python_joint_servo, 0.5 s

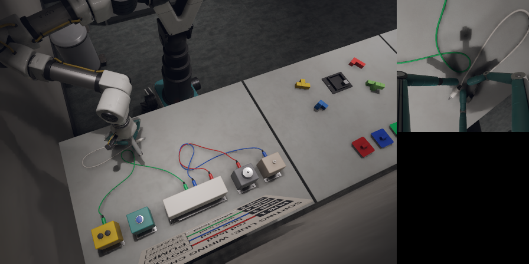R joints 71 86 -82 140 77 -81 -136, 387 -363 -8, 0 0 -100, -98 -18 0, 21, tips 0 -17 168, 15 8 167, -14 9 168. Torso joints 280. Base. Camera 815 -343 910, -36 23 -90, 45 89 5
arm.servo_j([1.241, 1.509, -1.425, 2.435, 1.339, -1.414, -2.379])
arm.gripper.move(0.021)
arm.move_thumb(0.000, -0.017, 0.168)
arm.move_index(0.015, 0.008, 0.167)
arm.move_middle(-0.014, 0.009, 0.168)
torso.move(0.280)
base.move(0.000, 0.000, 0.000)

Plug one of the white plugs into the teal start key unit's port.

arm.servo_j([1.209, 1.487, -1.447, 2.450, 1.283, -1.393, -2.353])
arm.move_index(0.014, 0.009, 0.167)
